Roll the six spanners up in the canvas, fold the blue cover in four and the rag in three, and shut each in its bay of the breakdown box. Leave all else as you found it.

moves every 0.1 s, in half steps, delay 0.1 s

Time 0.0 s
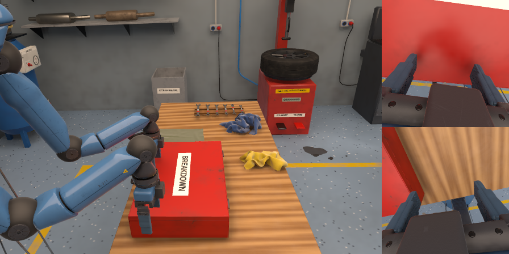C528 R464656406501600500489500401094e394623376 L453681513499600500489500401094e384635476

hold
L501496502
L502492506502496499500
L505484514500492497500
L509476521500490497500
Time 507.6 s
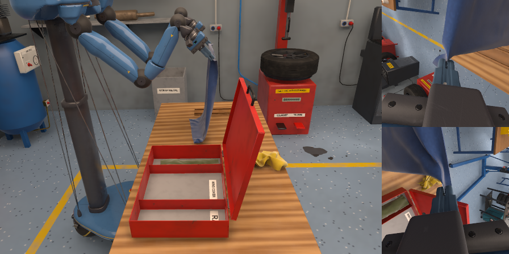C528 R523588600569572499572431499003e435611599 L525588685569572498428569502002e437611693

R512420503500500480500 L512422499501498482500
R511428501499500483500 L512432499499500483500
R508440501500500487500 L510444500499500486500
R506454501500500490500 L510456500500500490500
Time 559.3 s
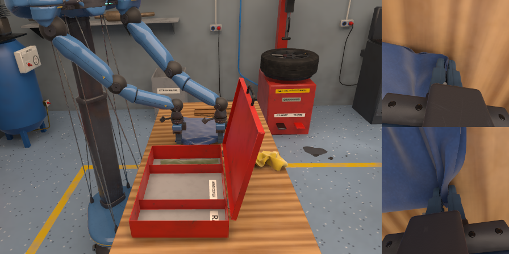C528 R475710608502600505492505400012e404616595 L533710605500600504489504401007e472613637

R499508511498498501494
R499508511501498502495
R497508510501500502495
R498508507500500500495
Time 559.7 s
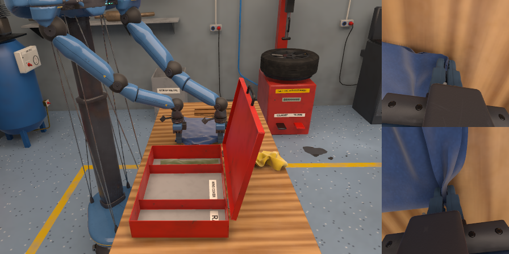C528 R475710610502600505493505400009e405614596 L533710605500600504489504401007e472613637

R498508504
hold
hold
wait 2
R498498501498500501500 L498498504498500501500
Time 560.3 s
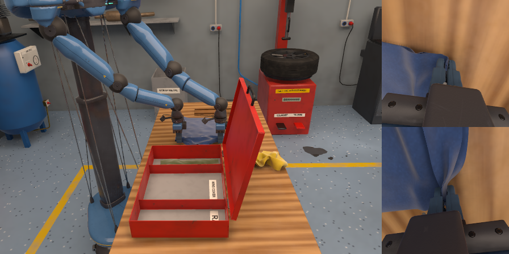C528 R475710610502600505493505400009e405615597 L533710605500600504489504401007e472613637

R498484501 L498488507496498501500
R500468503499500498500 L499472506492498499500
R497460502498500497500 L498458504490498497500
R493450501496498495500 L495448506492498496500
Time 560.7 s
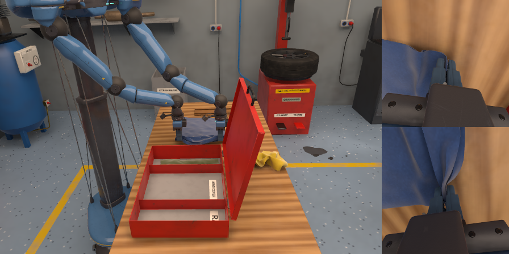C528 R476705611502600503493504400008e401618596 L533706606500600500490500401007e467618641

R493442501498498494500 L495442506491498495500
R497438500498498494500 L497440502489498493500
R502438499499498493500 L500438500491498495500
R502436499498498491500 L502432499491496495500
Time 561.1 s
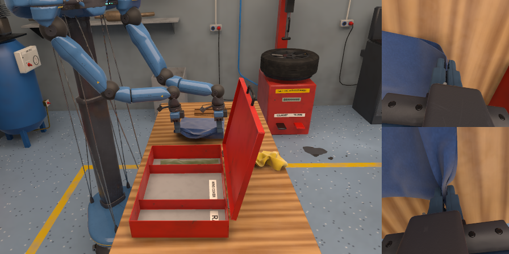C528 R474690611508600502494502400008e392624595 L532691607505600492491492401007e458626647

R502432496500498490500 L500426497489496493500
R504426492500498487500 L499420496489494489500
R502418486501498484500 L498414494489494486500
R501408484501498482500 L495408491489494486500
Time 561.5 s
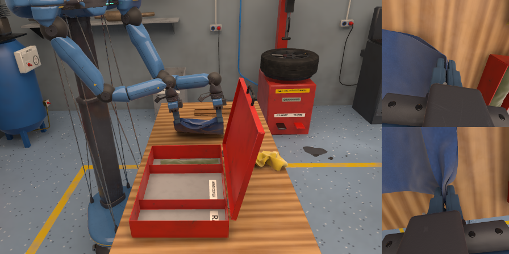C528 R475676609517599502496503400008e388626595 L533676606513598485494485401007e454628650

R501402484500498480500 L494406489488492484500
R503402485498498478500 L499406486489492483500
R502406486498500478500 L503406485491494482500
R501406489501500479500 L506404485491494482500
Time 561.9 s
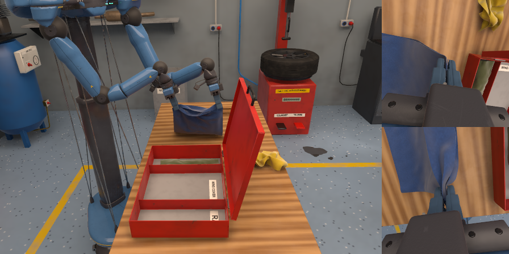C528 R475652605535594502497503400009e383629593 L532652603528593477497477403007e450629650

R501404492501500479500 L503404488491494482500
R501402492500500477500 L500400487491494482500
R499398493499500476500 L499396488491494479500
R498396491500502474500 L498394491491494479500
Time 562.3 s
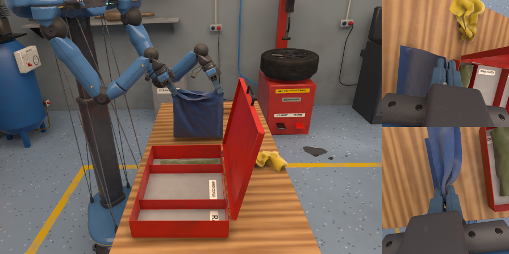C528 R475632604549587503498504400009e384629593 L533633600541587473498472404007e452629648

R498396491500502474500 L498396494492494481500
R499408493500500477500 L498408494494494482500
R501424494498500481500 L501424494495494484500
R502440496499502486500 L502440496495496486500
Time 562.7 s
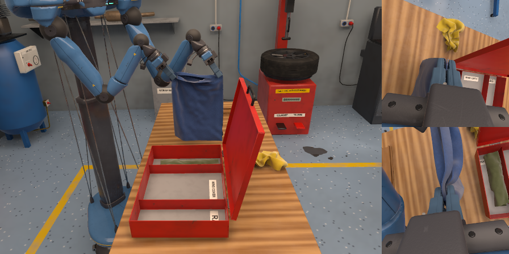C528 R475611602564577502498504400009e387627593 L532611599555579471498467406007e455626644

R502454496501502489500 L501454494497498490500
R502474499499500493500 L500474497
L500492500
L500500500500498500500
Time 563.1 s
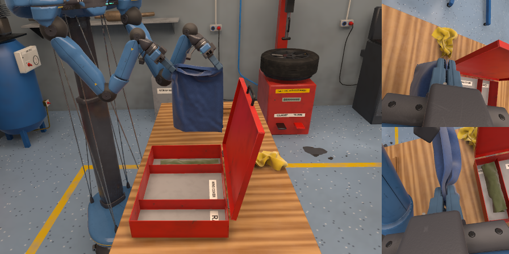C528 R475602601569572501498504400009e390625594 L532603598560575471497465406006e458624641

L500500500
hold
hold
hold
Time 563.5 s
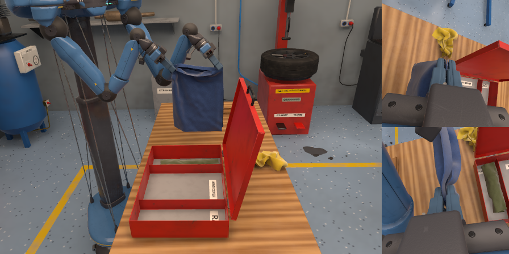C528 R475603601569572501498504400009e390625594 L532603598560575471498465406006e458624641

R497498500
hold
hold
R498500501
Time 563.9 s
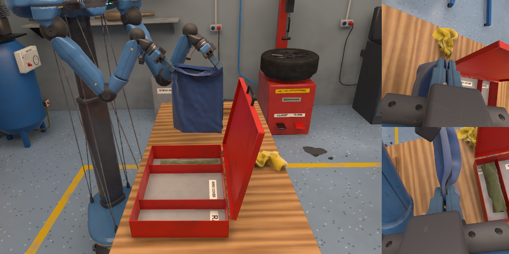C528 R475602601569572501498504400009e390625594 L532603598560575471498465406006e458624641

hold
hold
hold
hold
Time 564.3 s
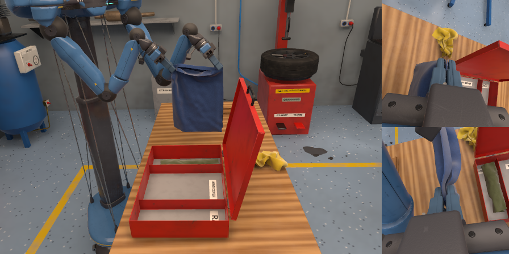C528 R475603601569572501498504400009e390625594 L532603598560575471498465406006e458624641

hold
hold
hold
hold
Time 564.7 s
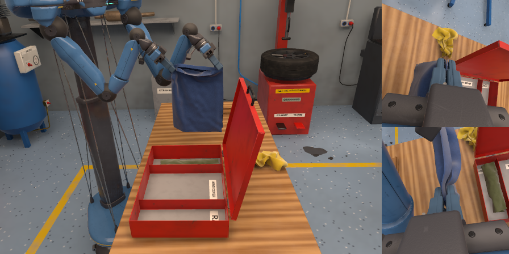C528 R475603601569572501498504400009e390625594 L532603598560575471498465406006e458624641

hold
hold
hold
hold
hold
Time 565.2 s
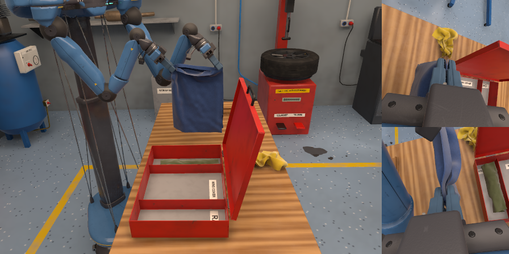C528 R475603601569572501498504400009e390625594 L532603598560575471498465406006e458624641

hold
hold
hold
hold
B500498500
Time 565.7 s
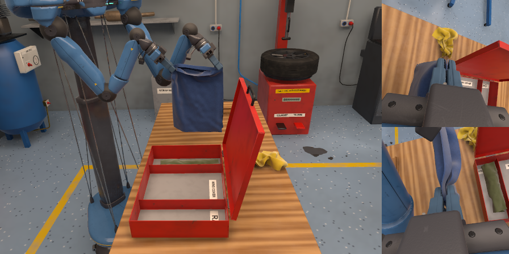C528 R475603601569572501498504400009e390625594 L532603598560575471498465406006e458624641

B500489500
B500475500
B500463500
B500457500
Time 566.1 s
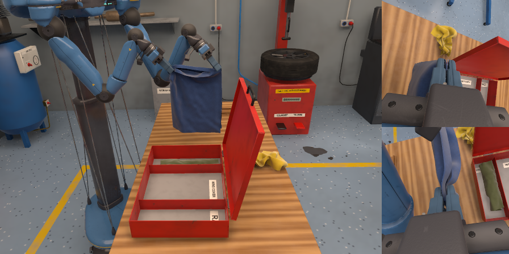C528 R472603598569573501497503400009e386625590 L529604594559575471498465406006e454624637

B500457500
B500464500
R505500506 B500477500
B501491501
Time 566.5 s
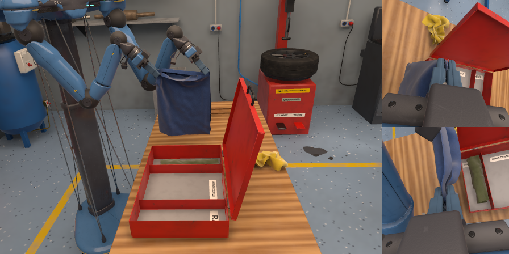C528 R457602581570572502498505400009e374625576 L514602577560575472498466406007e442624623

B504496501
B509492500
B515485499
B520477499
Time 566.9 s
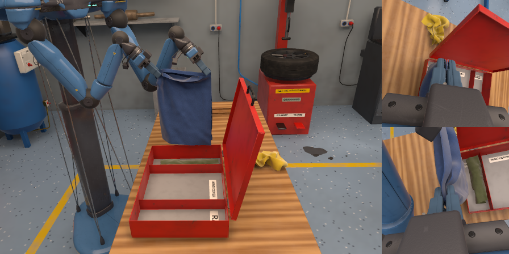C528 R460603580569573500498503400009e373625570 L517603577559575470498464407006e441624617

B524471499
B527467499
B530465499
B532463500
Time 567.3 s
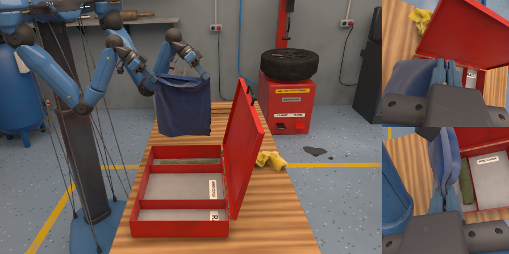C528 R457602557569572501497505400009e372625551 L514603553560575471497466406007e440624598

B533463500
B533464500
B531465500
B529466499
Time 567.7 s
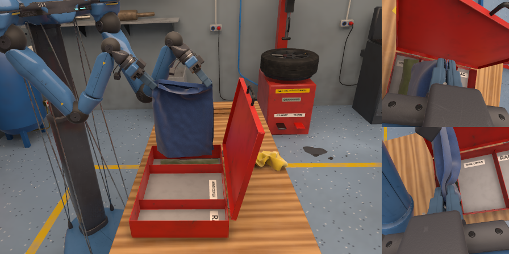C528 R458603539569572501497504400009e372625534 L515603536560575471498465406006e440624581

B527469499
B523474499
R501498507500500500500 B517480500
B512486500
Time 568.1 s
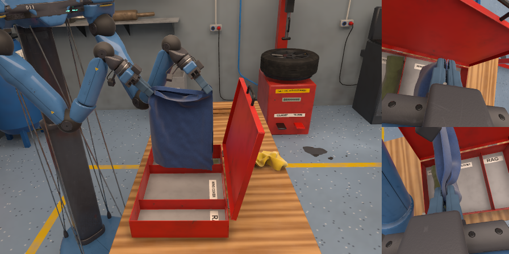C528 R457603520569572501497505400009e372625516 L514603516560575471497466406006e440624563

B507492500
hold
hold
hold
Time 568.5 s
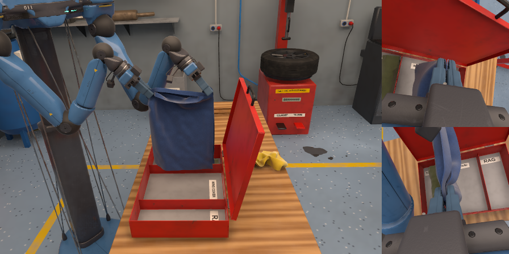C528 R457603517569572501497505400009e372625510 L514603514560575471498466406006e440624557

hold
hold
hold
hold
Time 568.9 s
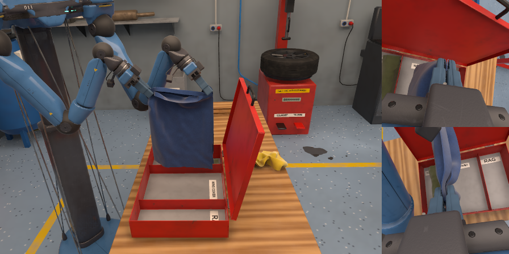C528 R457602518569572501497504400009e372625510 L514603514560575471497465406006e440624557

hold
hold
hold
hold
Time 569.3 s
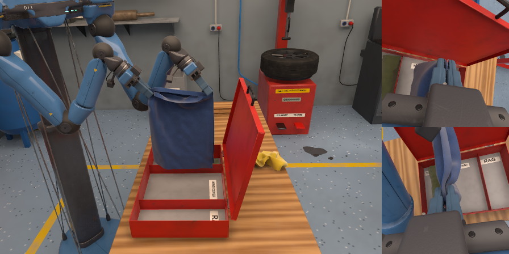C528 R457602518569572501497504400009e372625510 L514603514560575471497465406006e440624557

hold
hold
hold
hold
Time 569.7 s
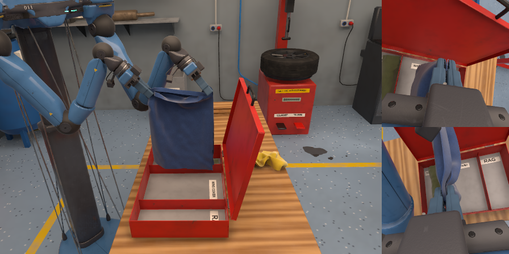C528 R457602517569572501497505400009e372625510 L514603514560575471497466406006e440624557

hold
hold
hold
hold
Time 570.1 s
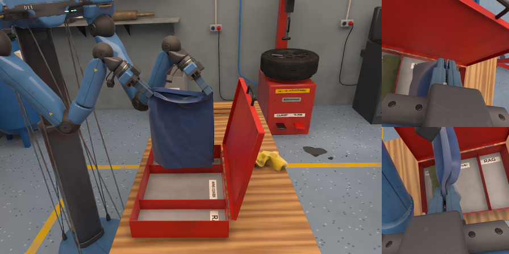C528 R457602518569572501497504400009e372625510 L514603514560575471497465406006e440624557

hold
hold
hold
hold
